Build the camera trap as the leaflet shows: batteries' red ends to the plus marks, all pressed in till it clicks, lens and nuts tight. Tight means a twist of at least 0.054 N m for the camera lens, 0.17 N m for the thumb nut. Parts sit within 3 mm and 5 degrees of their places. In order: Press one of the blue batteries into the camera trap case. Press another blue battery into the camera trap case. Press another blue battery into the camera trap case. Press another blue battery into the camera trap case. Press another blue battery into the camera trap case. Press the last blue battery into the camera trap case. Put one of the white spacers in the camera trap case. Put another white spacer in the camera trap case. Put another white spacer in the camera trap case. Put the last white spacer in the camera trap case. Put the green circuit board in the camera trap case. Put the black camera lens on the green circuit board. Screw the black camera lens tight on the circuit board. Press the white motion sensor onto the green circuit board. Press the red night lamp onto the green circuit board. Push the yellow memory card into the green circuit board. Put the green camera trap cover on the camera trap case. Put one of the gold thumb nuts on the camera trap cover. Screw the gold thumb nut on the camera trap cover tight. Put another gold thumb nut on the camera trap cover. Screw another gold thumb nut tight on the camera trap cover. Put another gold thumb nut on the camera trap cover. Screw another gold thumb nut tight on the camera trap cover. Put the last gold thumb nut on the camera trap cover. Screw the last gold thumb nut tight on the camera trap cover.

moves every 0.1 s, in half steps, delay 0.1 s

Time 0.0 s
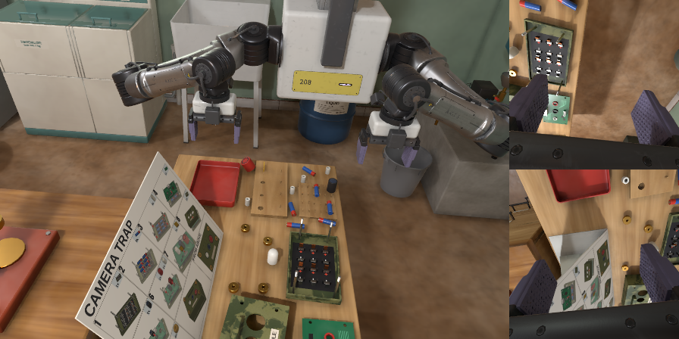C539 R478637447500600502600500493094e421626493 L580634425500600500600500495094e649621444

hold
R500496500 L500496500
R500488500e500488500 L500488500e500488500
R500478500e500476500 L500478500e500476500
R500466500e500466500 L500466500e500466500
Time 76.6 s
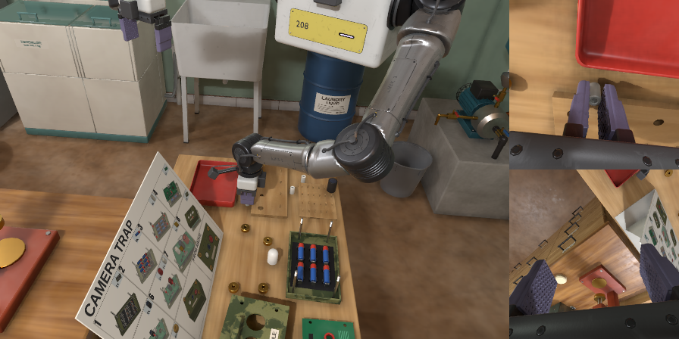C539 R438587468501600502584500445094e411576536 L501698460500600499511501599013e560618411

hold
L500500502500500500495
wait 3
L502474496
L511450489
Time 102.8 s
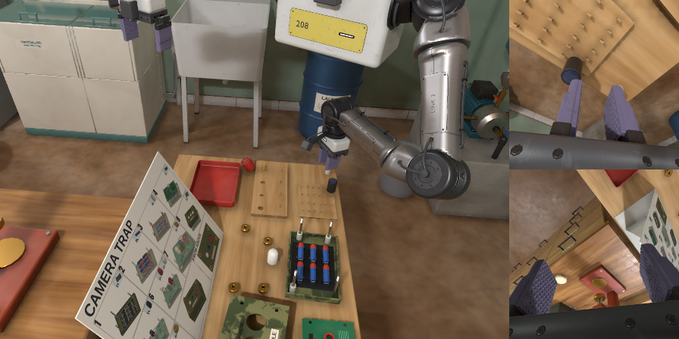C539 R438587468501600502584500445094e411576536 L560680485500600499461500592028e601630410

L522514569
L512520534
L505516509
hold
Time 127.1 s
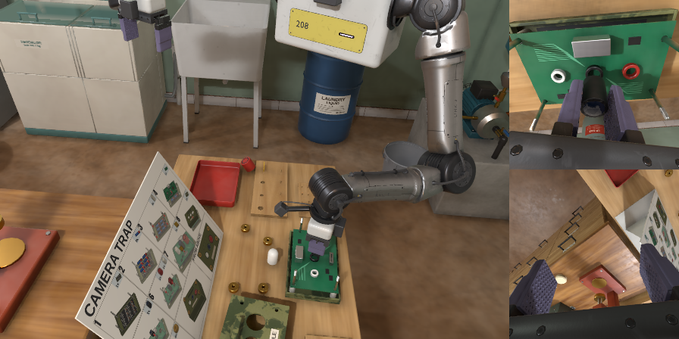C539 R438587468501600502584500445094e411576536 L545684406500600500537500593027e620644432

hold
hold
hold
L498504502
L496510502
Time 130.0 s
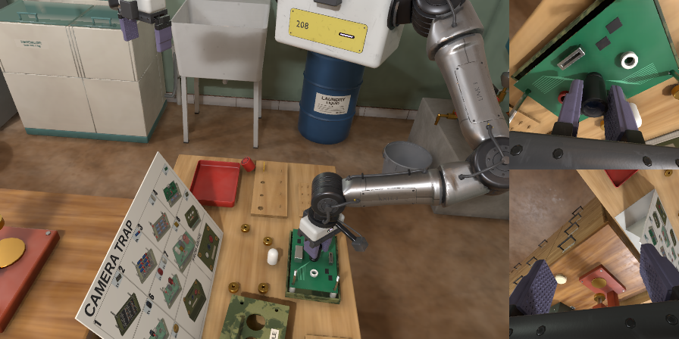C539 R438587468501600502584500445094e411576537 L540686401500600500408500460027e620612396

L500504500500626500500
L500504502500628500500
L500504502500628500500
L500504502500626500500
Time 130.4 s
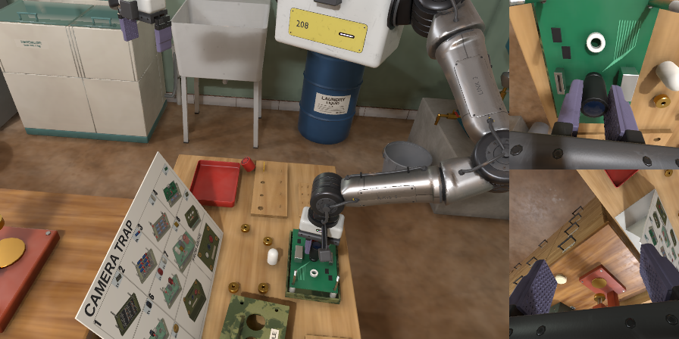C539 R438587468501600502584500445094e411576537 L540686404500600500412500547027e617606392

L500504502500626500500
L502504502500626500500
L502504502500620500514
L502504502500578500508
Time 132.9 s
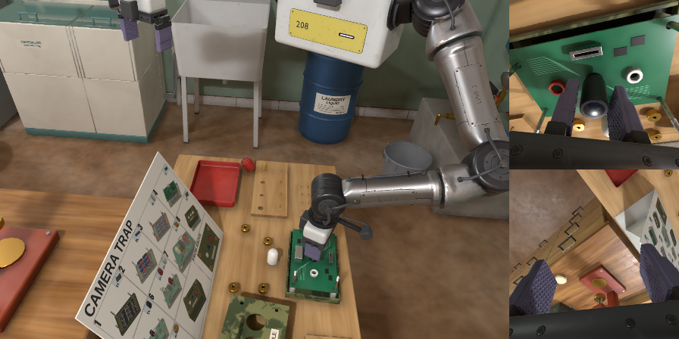C539 R438587468501600502583500445094e411576536 L542687399500600501473501404035e622618402

L500502502500374500500
L500500502500374500500
L502500500500372500500
L500500500500374500500e502530532
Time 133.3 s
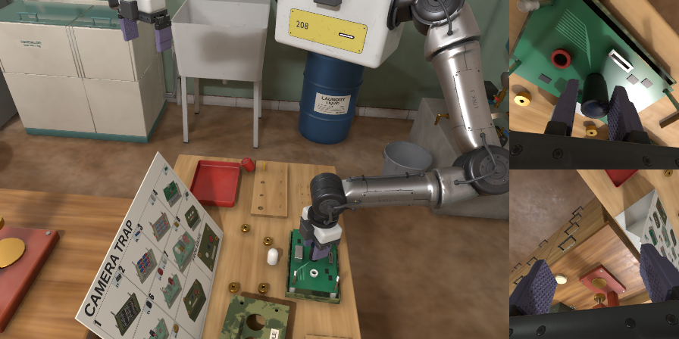C539 R438587468501600502584500445094e411576536 L545687400500600500558501419035e624626409

L500500500500374500500
L498500498500374500500
L500500500500372500500
L500500502500374498491
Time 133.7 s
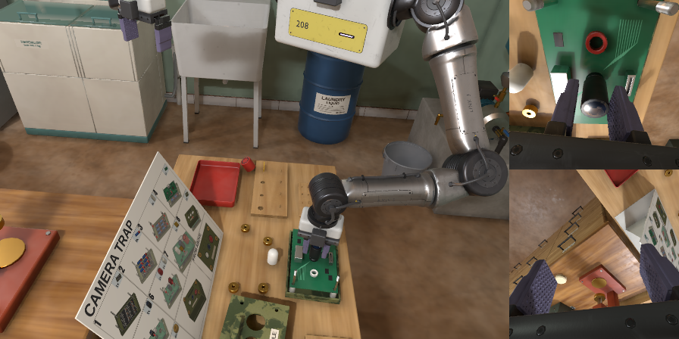C539 R438587468501600502584500445094e411576536 L547687403499600500600501495035e624633417

L500500502500374500500e492538547
L500500500500382500486
L502500500500422500500
hold
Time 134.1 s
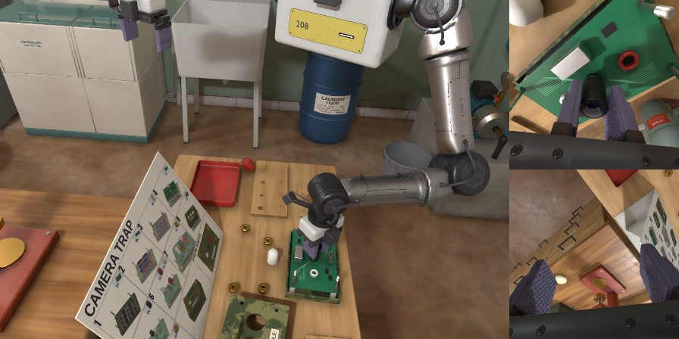C539 R438587468501600502584500445094e411576536 L546687405499600500575500566027e622640426

hold
L500500500500508500492
L500500500500550500500
L500500502500596500500
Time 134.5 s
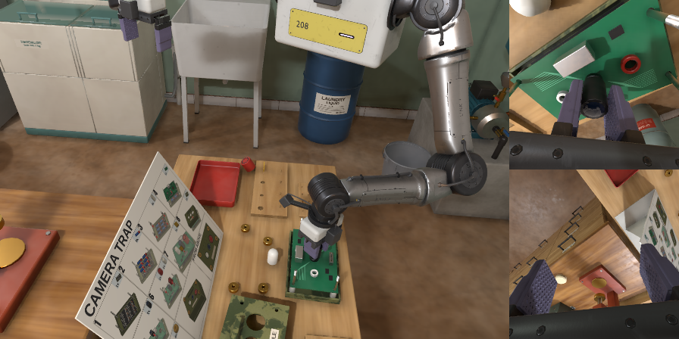C539 R438587468501600502584500445094e411576536 L546687405499600500582501558027e622639424

L500500502500622500500
L500500502500626500500e508458447
L500502500500626500500
L500502500500626500500
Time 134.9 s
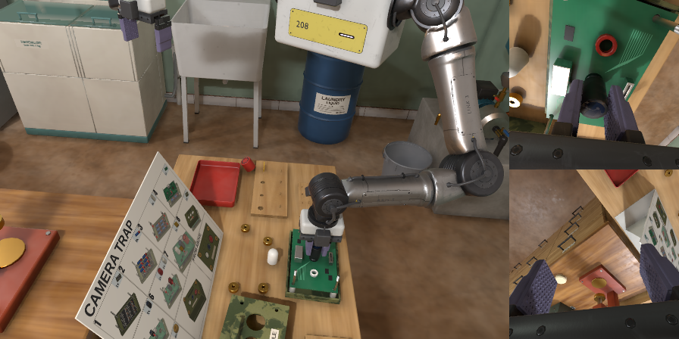C539 R438587468501600502584500445094e411576536 L547687403499600501599501485027e624633417

L500502500498628500500
L500502500500626500500
L498502500500626500500
L498502502500626502500
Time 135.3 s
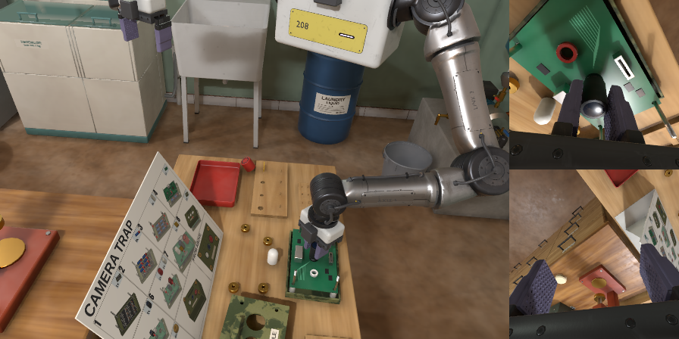C539 R438587468501600502584500445094e411576536 L545687400500600501540501408027e623624407

L498502502500628502500e492464467
L498504502500628502500
L498504502500626502500
L498504502500626500500
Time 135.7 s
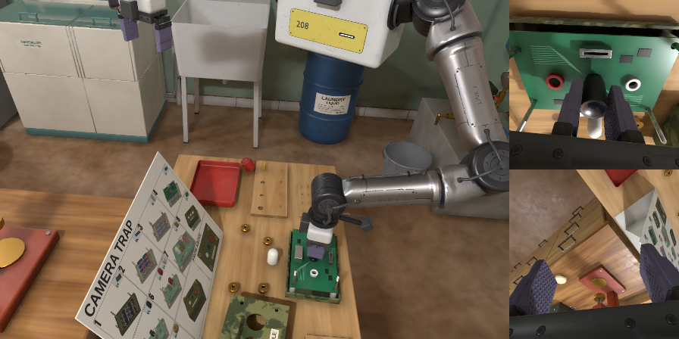C539 R438587468501600502584500445094e411576536 L542687400501600500454501411027e622617400

L498504502500628500500
L498502502502628502500
L498502502502626500500
L500502504500626500500e483466476
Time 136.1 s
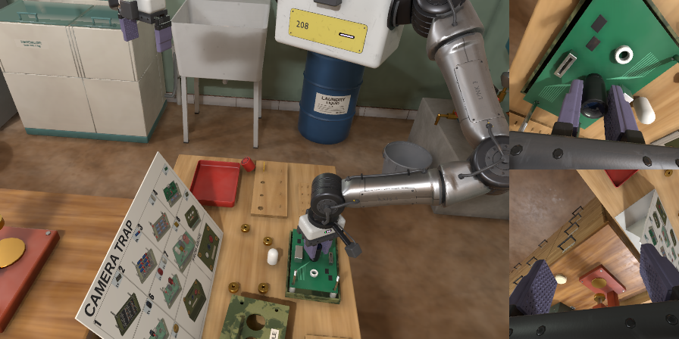C539 R438587468501600502584500445094e411576536 L540687402501600500402501482027e619611395

L500502504500626500500
L500502504502628500500
L500502502502628500500
L502504502500626500500
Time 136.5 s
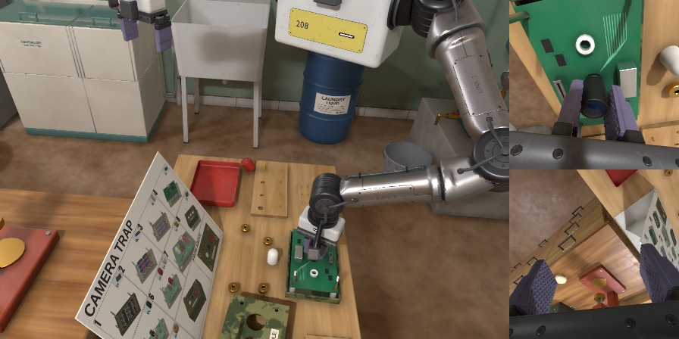C539 R438587468501600502584500445094e411576536 L541687405500600500424500565027e616604391

L502502502500626500500
L502502502500620500514
L502502502500578500508
L502502502500530500500
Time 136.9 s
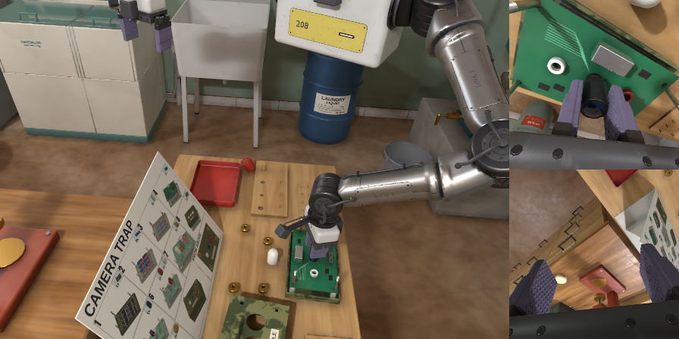C539 R438587468501600502584500445094e411576537 L543687406500600499491501600029e612599388

hold
L498500500500500500500
L498498498
hold
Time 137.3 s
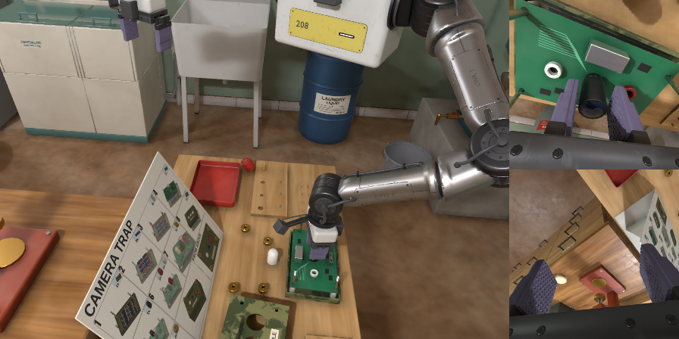C539 R438587468501600502584500445094e411576536 L543687406500600500494500600035e612599388

hold
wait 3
L500500500500450500500
L500500500500400500500
L500502502500374500500
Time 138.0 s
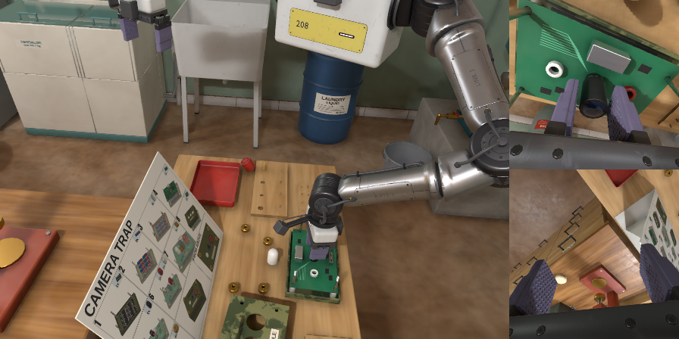C539 R438587468501600502584500445094e411576536 L542687406500600500471500596035e614601389

L500500500500374500500
L500500500500374500500e514526516
L500500500500374500500
L500502500500372500500
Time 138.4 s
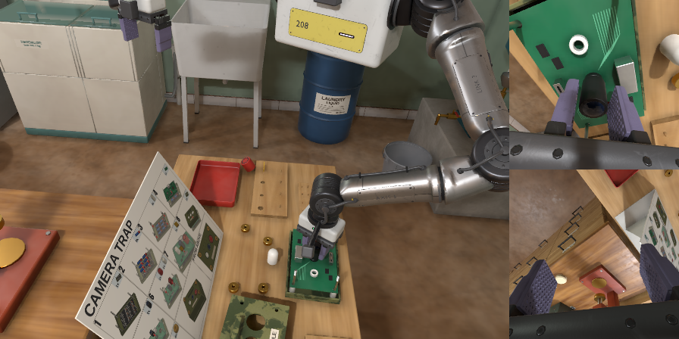C539 R438587468501600502584500445094e411576536 L540687404500600500408500538035e617607393

L500502502500372500500
L500500502500372500500
L498500502500374500500
L500500500500374500500
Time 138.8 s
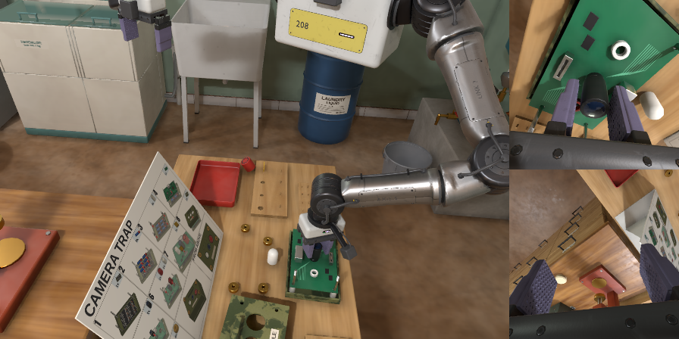C539 R438587468501600502584500445094e411576536 L541687401500600500413500451035e621614398

L500500500500374500500
L500500500500374500500e507528523
L500502500500374500500
L500500500500374500500
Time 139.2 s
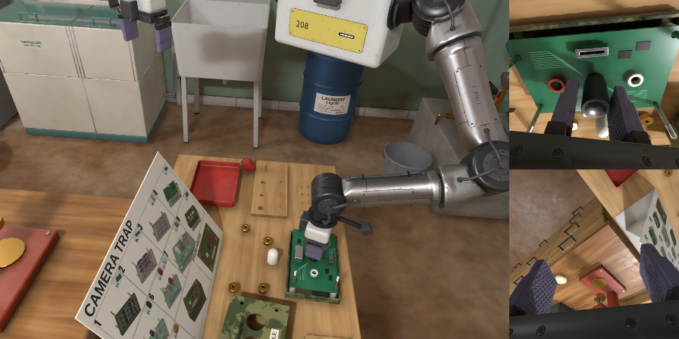C539 R438587468501600502584500445094e411576536 L543687400500600501483501401035e623620403

L502500500500372500500
L500500500500372500500
L500500500500372500500
L498500500500374500500e500532534
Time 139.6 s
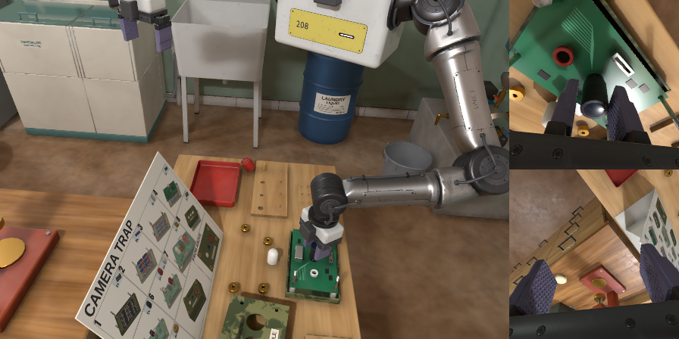C539 R438587468501600502584500445094e411576536 L546687401499600500567501426035e624627410

L500500500500374500500
L498500500500374500500
L500500502500374500491
L500500502500372500500
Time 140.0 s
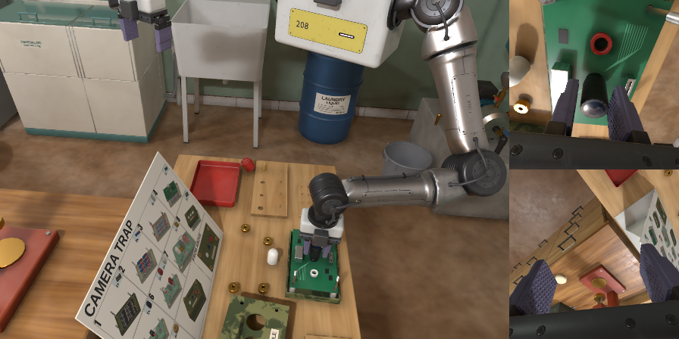C539 R438587468501600502584500445094e411576536 L547687403499600500600501506035e623635419

L500500500500380500486e488536547
L500500500500424500500
L500500500500470500500
hold
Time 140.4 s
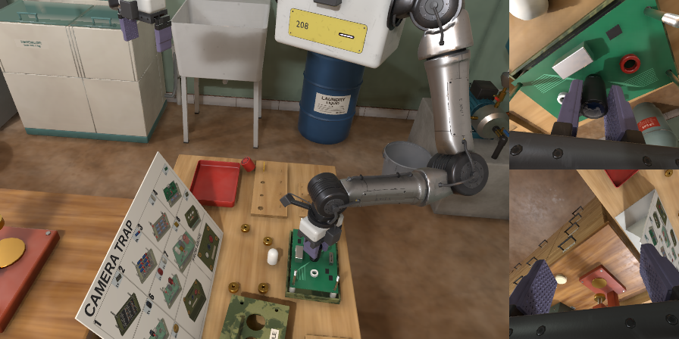C539 R438587468501600502584500445094e411576536 L546687405499600500574501567027e622640426

L500500500500508498493
L500500500500552500500
L500502500500596500500
L500502500500622500500
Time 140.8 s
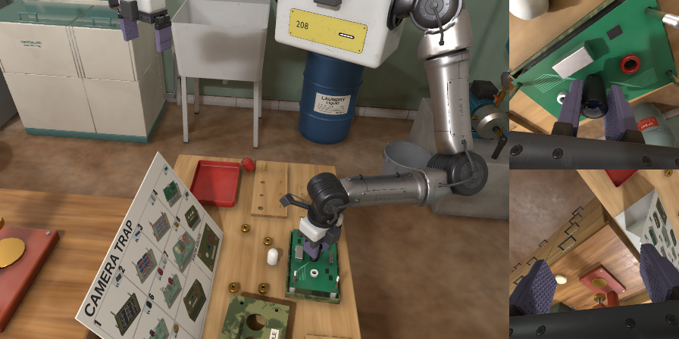C539 R438587468501600502584500445094e411576536 L546687405499600500587501549027e623637422

L500502500500626500500
L500502500500628500500e506456448
L500502500500628500500
L500502500500626500500
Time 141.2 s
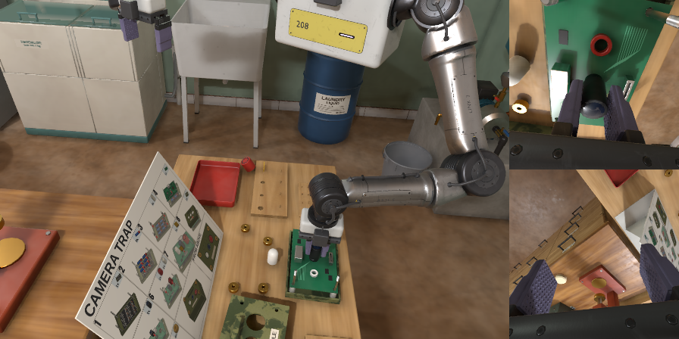C539 R438587468501600502584500445094e411576536 L547687402500600501593500464027e624628412

L498502500500626500500
L498502500500628502500
L496502502500628502500
L496502502500628500500
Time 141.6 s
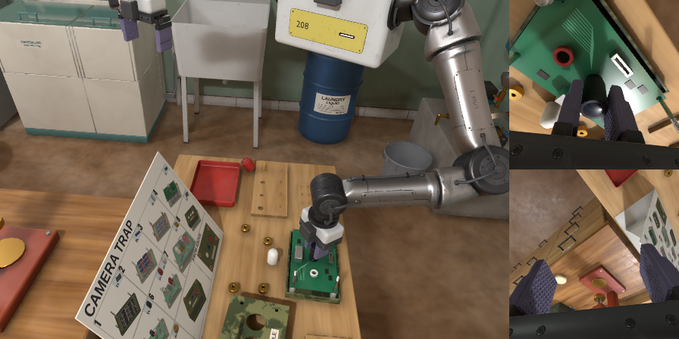C539 R438587468501600502584500445094e411576536 L545687400500600501529501404027e623622405

L496502503500626502500
L498502504500626502500e490464469
L498502504500626500500
L498502504500626500500
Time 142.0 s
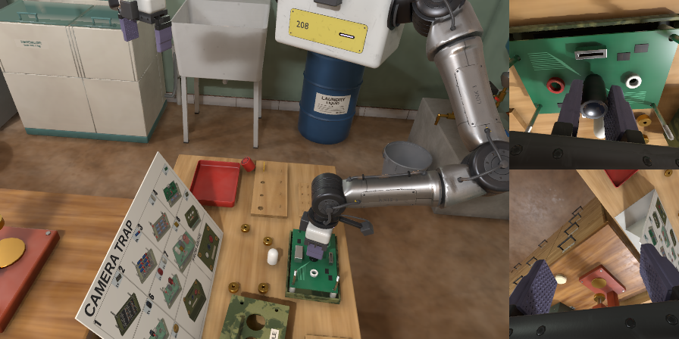C539 R438587468501600502584500445094e411576536 L542687400501600500444500417027e621615398

L498504504502628500500
L498502504502628500500
L499502506502628500500
L499502506502628500500
